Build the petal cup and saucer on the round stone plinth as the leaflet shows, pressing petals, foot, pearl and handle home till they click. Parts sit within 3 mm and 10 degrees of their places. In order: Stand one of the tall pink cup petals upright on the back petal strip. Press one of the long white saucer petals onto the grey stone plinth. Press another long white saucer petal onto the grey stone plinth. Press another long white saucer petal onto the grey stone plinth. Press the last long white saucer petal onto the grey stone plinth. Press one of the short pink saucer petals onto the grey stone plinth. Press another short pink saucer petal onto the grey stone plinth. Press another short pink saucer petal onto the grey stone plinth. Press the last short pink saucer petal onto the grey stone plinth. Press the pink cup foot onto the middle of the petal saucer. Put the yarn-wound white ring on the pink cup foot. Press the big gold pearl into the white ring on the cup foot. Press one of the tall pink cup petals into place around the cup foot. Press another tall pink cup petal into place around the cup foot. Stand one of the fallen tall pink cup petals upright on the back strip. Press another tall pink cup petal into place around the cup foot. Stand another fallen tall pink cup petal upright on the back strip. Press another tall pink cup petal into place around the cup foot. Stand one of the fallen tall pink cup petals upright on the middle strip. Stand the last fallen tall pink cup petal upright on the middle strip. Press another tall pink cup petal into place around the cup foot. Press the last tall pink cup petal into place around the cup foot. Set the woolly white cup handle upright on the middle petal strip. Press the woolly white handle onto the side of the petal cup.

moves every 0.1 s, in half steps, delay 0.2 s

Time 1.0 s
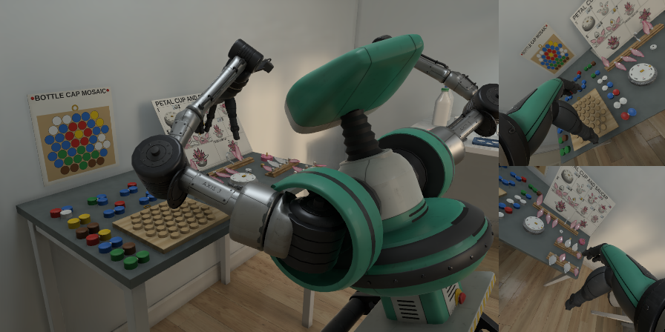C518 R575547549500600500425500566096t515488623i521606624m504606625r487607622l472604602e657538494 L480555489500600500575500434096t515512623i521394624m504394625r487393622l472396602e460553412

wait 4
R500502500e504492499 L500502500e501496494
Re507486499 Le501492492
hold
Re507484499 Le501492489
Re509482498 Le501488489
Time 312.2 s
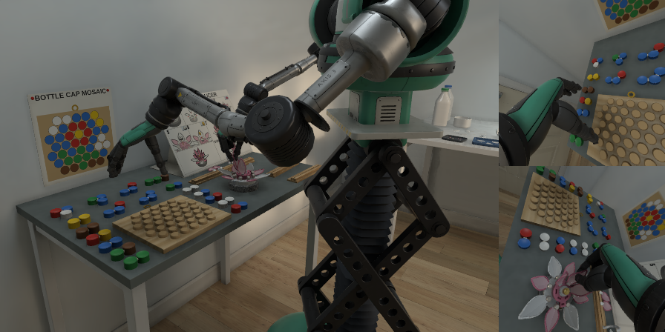C518 R485588540508599506408510462000t515540624i517553625m506545563r490542556l478542551e566507596 L433575467501600500600499500096t515512623i521394624m504394625r487393622l472396602e513533403

R500512500
R500510500
R500510500
hold
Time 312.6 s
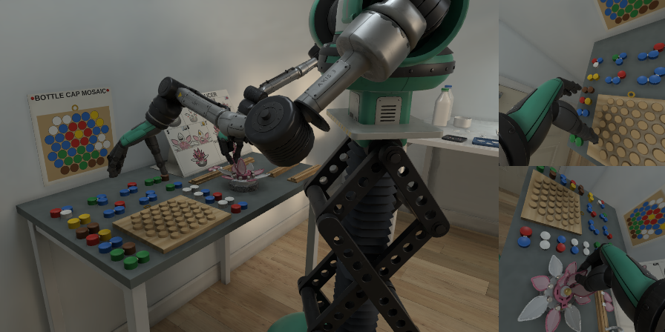C518 R485590540508600506408510462000t515541624i517553625m506545563r490542556l478542551e567509595 L433575467501600500600499500096t515512623i521394624m504394625r487393622l472396602e513533403

R500498500
hold
R500500500
hold
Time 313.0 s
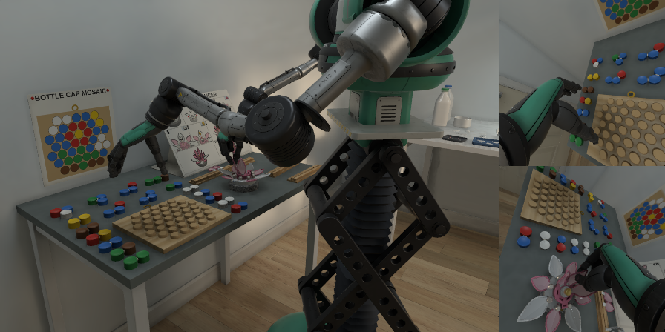C518 R485590540508599506408510462000t515540624i517552625m506545563r490542556l478542551e567509595 L433575467501600500600499500096t515512623i521394624m504394625r487393622l472396602e513533403

hold
Rt502510496r500501500
Rt502508497i501492497
Rt501503499i501497499
Rt500499500i500501500r500499500
R502500499
Rt500499500i500502500
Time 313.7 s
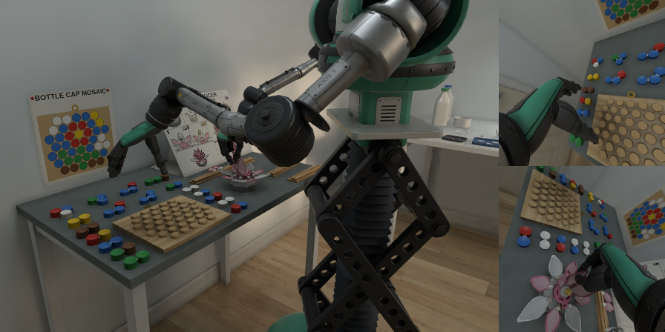C518 R485590540508599506408510462000t515539624i517553625m506545563r490543556l478542551e567509595 L433575467501600500600499500096t515512623i521394624m504394625r487393622l472396602e513533403

Rt500498500i499503500
R500500500t500495500i499506500m500500501r500500501l500500501
Rt500493500i499507500m500500502r500500503l500499504
Rt500495500i499506500m500499507r500499504l500499503
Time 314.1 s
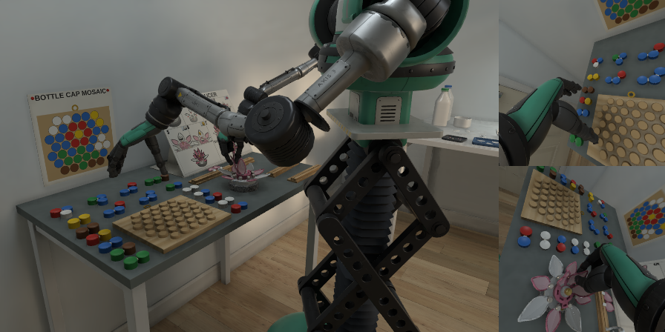C518 R485590540508599506408510462000t515536624i516556625m506545563r490542556l478542551e567509595 L433575467501600500600499500096t515512623i521394624m504394625r487393622l472396602e513533403

Rm500499504r500499507l501498505
Rm500497505l500499503
Rm500499504r500499504l500500503
Rm500499504r500500502l500500502
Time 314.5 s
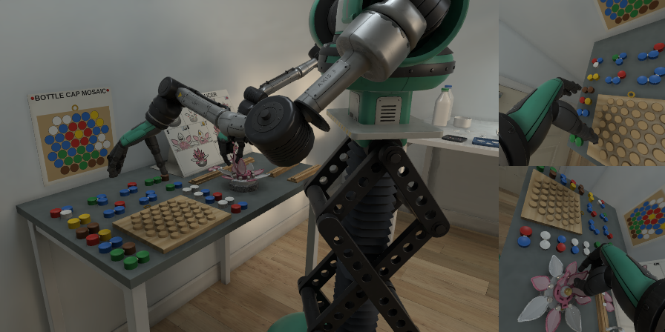C518 R485590540508599506408510462006t515531624i515562625m507543570r490541564l478540557e567509595 L433575467501600500600499500096t515512623i521394624m504394625r487393622l472396602e513533403

Rr500500502
Rm500501502
Rl501500501
hold
R500498500t500498500i500502500
R499494498l500499501
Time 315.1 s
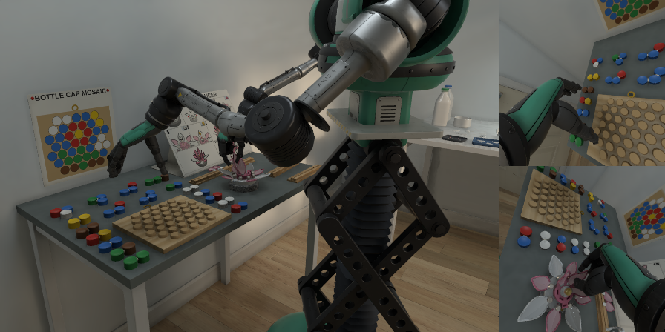C518 R485590540508599506408510462006t515531624i515562625m507543574r490540566l479540559e567509595 L433575467501600500600499500096t515512623i521394624m504394625r487393622l472396602e513533403

R496488498
R493478498
R490470498t500497500i499503500
R486462499t500495500i499506500
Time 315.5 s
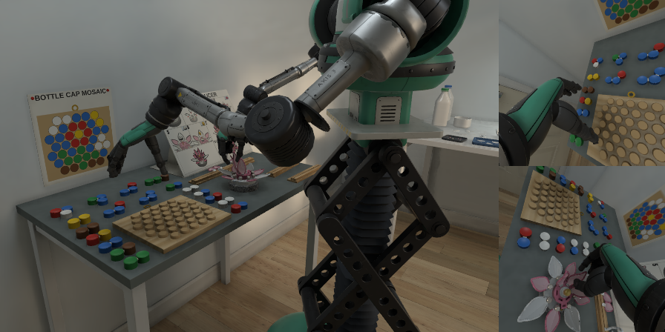C518 R485588540508599506408510462009t515529624i515564625m507543574r490540566l478539560e566508595 L433575467501600500600499500096t515512623i521394624m504394625r487393622l472396602e513533403

R478456502
R472464523i500503500
R467482548498500501500
R465506570498502504500
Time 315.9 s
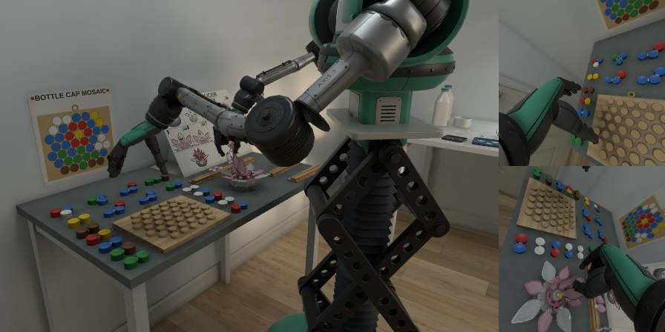C518 R481580541508600506408510462016t515525624i515569625m507543574r490540566l478539560e564504597 L433575467501600500600499500096t515512623i521394624m504394625r487393622l472396602e513533403

R465524583495504507500
R469534588496504508500
R470538587496504508500
R473536577496504508500
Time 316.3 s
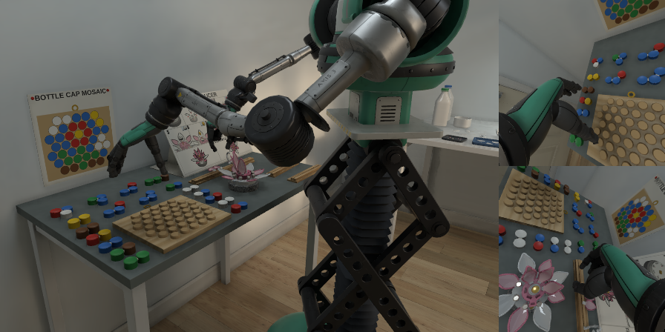C518 R473584557505600503407505463017t515525624i515569625m507543574r490540566l478539560e562498598 L433575467501600500600499500096t515512623i521394624m504394625r487393622l472396602e513533403

R477530566496504508500
R481520552
R488514539500502503500
R489506525
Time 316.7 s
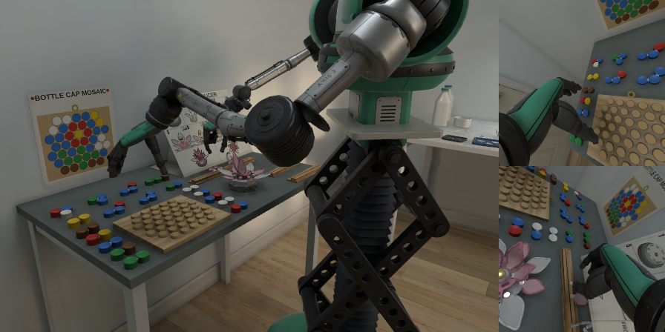C518 R468590570500600500406500465017t515525624i515569625m507543574r490540566l478539560e562501597 L433575467501600500600499500096t515512623i521394624m504394625r487393622l472396602e513533403

R496504514
R497502505
hold
hold
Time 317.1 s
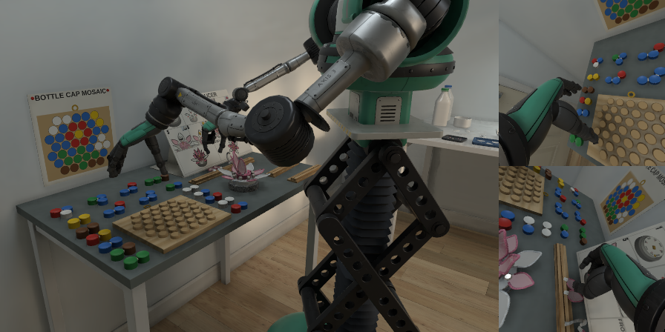C518 R467591574499600500406499466017t515525624i515569625m507543574r490540566l478539560e562503597 L433575467501600500600499500096t515512623i521394624m504394625r487393622l472396602e513533403

hold
Rt500499501i500502501
Rt500492502i499510502
Rt500480502i499522502
Rt501472500i500527499
Rt501472498i501526497
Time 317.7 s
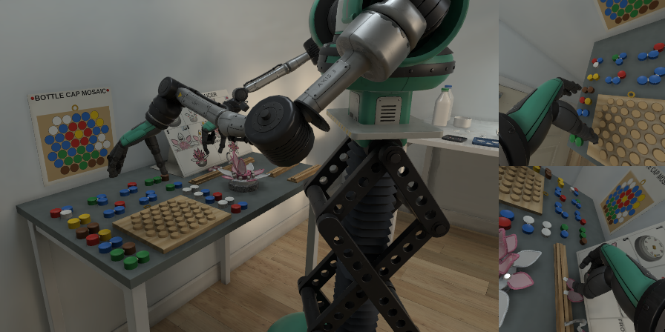C518 R467591574499600500406499466024t514520625i515575627m507543574r490540566l478539560e562503597 L433575467501600500600499500096t515512623i521394624m504394625r487393622l472396602e513533403

Rt500480497
hold
Ri500503499
Rt500499500
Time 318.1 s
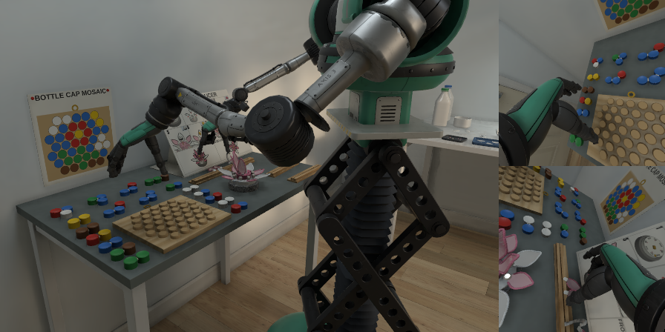C518 R467591574499600500406499466069t515490624i515604624m507543574r490540566l478539560e562503597 L433575467501600500600499500096t515512623i521394624m504394625r487393622l472396602e513533403

hold
hold
hold
R500504500t500503501i500496501
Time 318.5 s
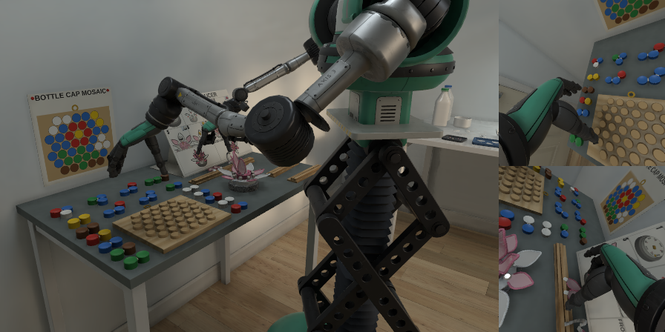C518 R467591574499600500406499466072t515488623i515606623m507543574r490540566l478539560e562503597 L433575467501600500600499500096t515512623i521394624m504394625r487393622l472396602e513533403

R500512500t500508501i500487502
R500522500t500513501i500482497
R500528500t500512501i500485495
R500536500t500510497i500488487
R502542499t500510491i501489485
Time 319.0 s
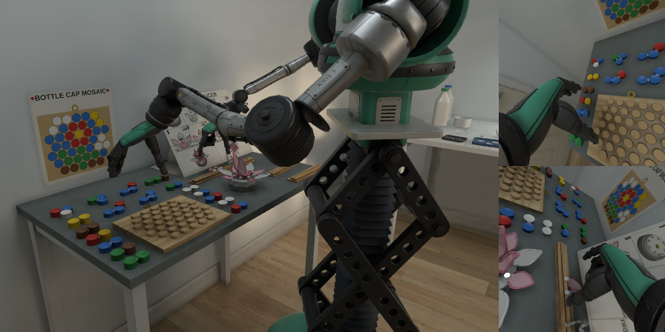C518 R467594574499600500406499466053t515498624i515590624m507543574r490540566l478539560e562508595 L433575467501600500600499500096t515512623i521394624m504394625r487393622l472396602e513533403

R502536499t501512484i501490489
R500526500t501510485i502490495
R498514501t501510490i501491499
R500508500t501511496i501490500
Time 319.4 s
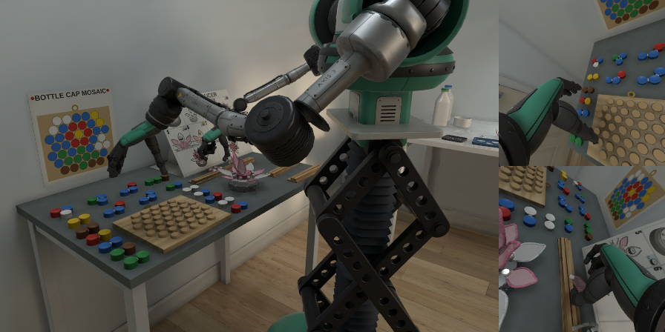C518 R467602574500600500406499466032t516513614i516576608m507543574r490540566l478539560e562514593 L433575467501600500600499500096t515512623i521394624m504394625r487393622l472396602e513533403

Rt501510499i500495500
Rt501509499
Rt500499499i501498499r500500499l501500499
Rt499495500i500498500r500499500l501500500
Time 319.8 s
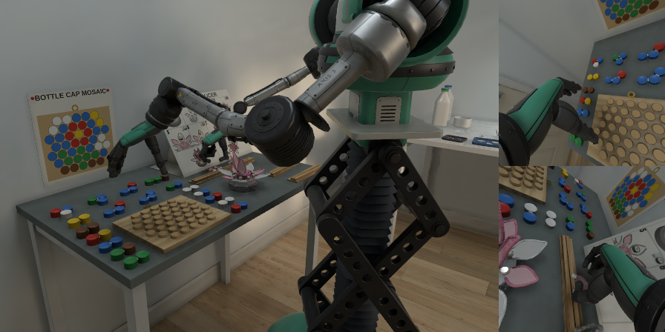C518 R467603574499600500406499466015t517524607i517566608m507543574r490540566l478539560e562515592 L433575467501600500600499500096t515512623i521394624m504394625r487393622l472396602e513533403

Rt500499500r500500501
Rt501503500r500500501
Rt501505500m500500501
R500500500t500505500i500499500
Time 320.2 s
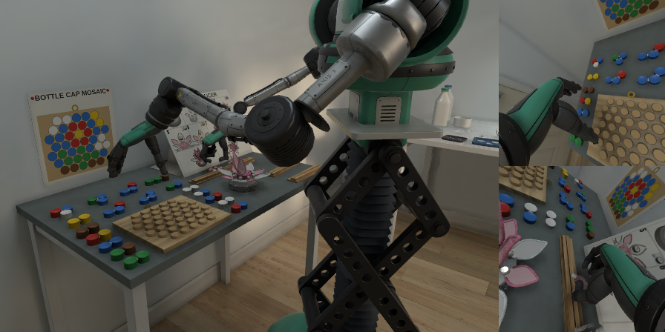C518 R467603574499600500406499466015t517524607i517564608m507543574r490540566l479539559e562515592 L433575467501600500600499500096t515512623i521394624m504394625r487393622l472396602e513533403

R502506499498502501500t500501499i501498499r500500499
R500514497t500503498i501495498m500500498r500500498l500501498
R500522497500504500500t500501500i500499500m499500500r500500499l500501500
R500526497t500502500i500499500m500500499
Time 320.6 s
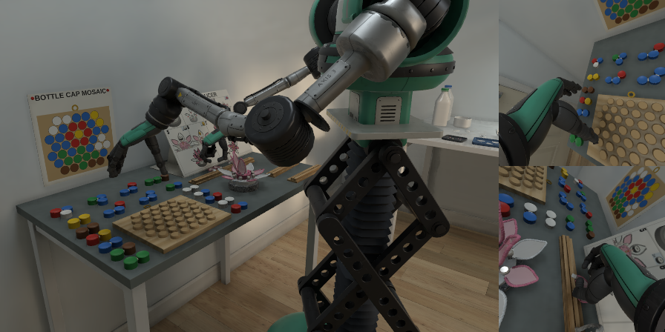C518 R467604573499600499406499466010t517528606i518563608m507543575r490540566l479539560e562516592 L433575467501600500600499500096t515512623i521394624m504394625r487393622l472396602e513533403

R500524497500502500500t500501501i499503501m500500501r500500501l500500501
R500520497
R499512498
R500510500
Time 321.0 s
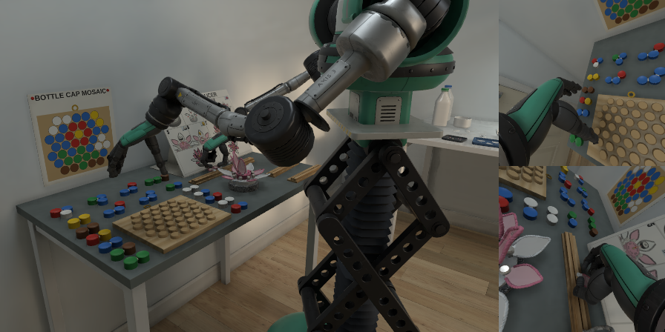C518 R467610573499600499405499468008t517530606i518563608m506543574r490540566l479539559e562520590 L433575467501600500600499500096t515512623i521394624m504394625r487393622l472396602e513533403

hold
hold
hold
hold
